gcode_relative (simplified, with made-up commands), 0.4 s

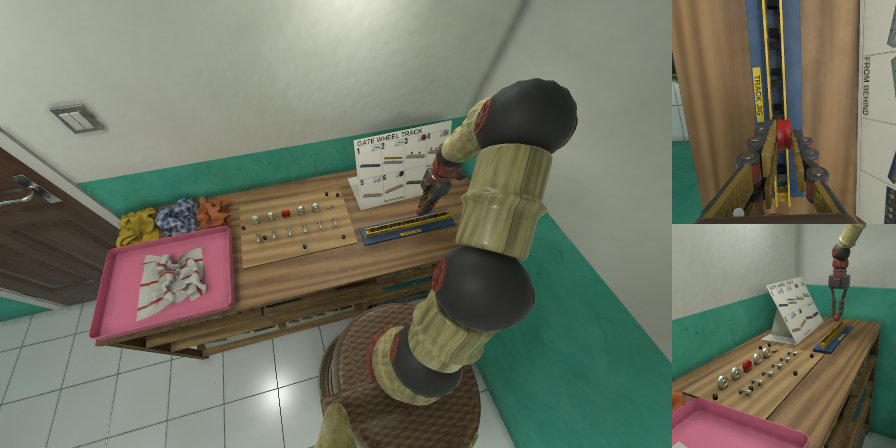R 508 -295 124, 0 1 -100, 100 0 0, 16. Base. Camera 44 170 932, 50 -13 -85, -25 -97 0

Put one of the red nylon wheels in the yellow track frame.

G91 G1 X-6.1 Y-39.0 Z-10.9 A0.0 B0.0 C0.0 S8.4
